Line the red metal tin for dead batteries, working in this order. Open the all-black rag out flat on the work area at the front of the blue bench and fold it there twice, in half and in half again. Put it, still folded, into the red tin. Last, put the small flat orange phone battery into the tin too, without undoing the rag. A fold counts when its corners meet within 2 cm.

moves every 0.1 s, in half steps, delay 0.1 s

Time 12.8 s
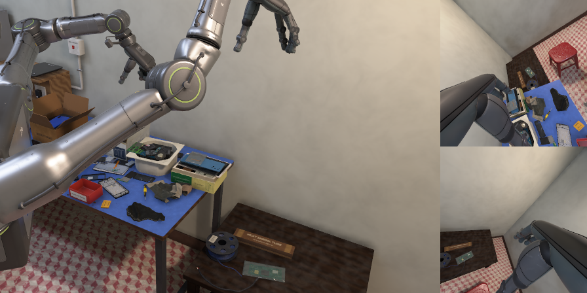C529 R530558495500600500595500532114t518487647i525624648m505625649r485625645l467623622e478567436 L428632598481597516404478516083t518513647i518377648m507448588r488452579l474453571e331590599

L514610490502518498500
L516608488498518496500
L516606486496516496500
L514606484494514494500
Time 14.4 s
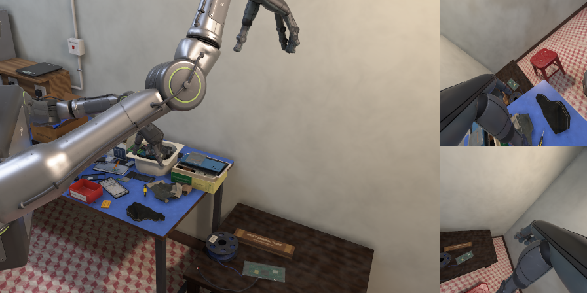C529 R530558495500600500595500532114t518487647i525624648m505625649r485625645l467623622e478567436 L438704586495600507411492545083t518513647i518377648m507448588r488452579l474453571e336661590

L497564466496504496500
L497558466496504496500
L497554468496504496500
L497548470496502496500
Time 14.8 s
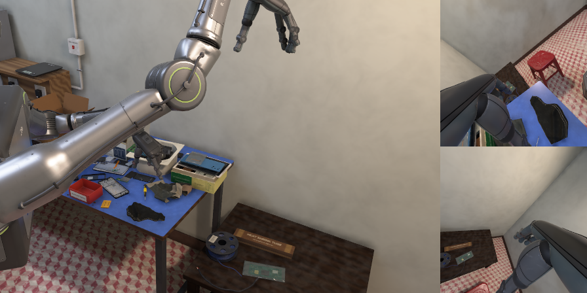C529 R530558495500600500595500532114t518487647i525624648m505625649r485625645l467623622e478567436 L438716580497600504412496548083t518513647i518377648m507448588r488452579l474453571e335672583

L497542472
L497536476498502498500
L497532478498502498500
L497526480
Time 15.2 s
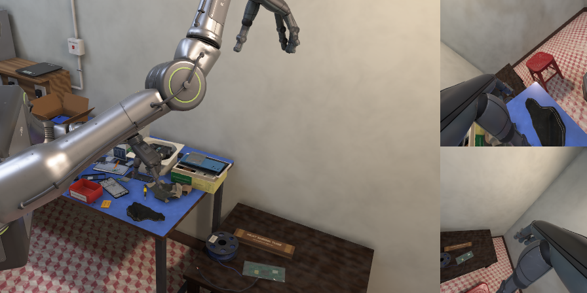C529 R530558495500600500595500532114t518487647i525624648m505625649r485625645l467623622e478567436 L437724575499600502413498549083t518513647i518377648m507448588r488452579l474453571e335679578

L496520482498500498500
L498514486
L498508490
hold
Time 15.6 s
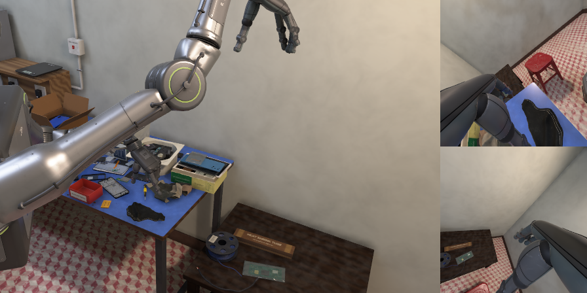C529 R530558495500600500595500532114t518487647i525624648m505625649r485625645l467623622e478567436 L437729573500600500413500549083t518513647i518377648m507448588r488452579l474453571e334683574

L498500496500502500500
hold
hold
hold
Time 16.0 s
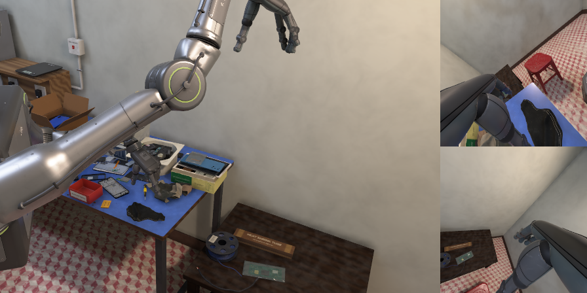C529 R530558495500600500595500532114t518487647i525624648m505625649r485625645l467623622e478567436 L437729572500600500413500550083t518513647i518377648m507448588r488452579l474453571e334684574

hold
hold
L498494498
L498494496
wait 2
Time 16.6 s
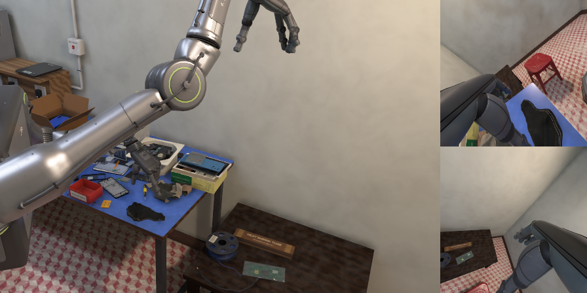C529 R530558495500600500595500532114t518487647i525624648m505625649r485625645l467623622e478567436 L437729572500600500413500550083t518513647i518377648m507448588r488452579l474453571e334684574

hold
L498506498t500493501i500504501
L498514496500498500500t500490501i500507501
L498520496t500488501i500509501
L500522496t500489500i500507499
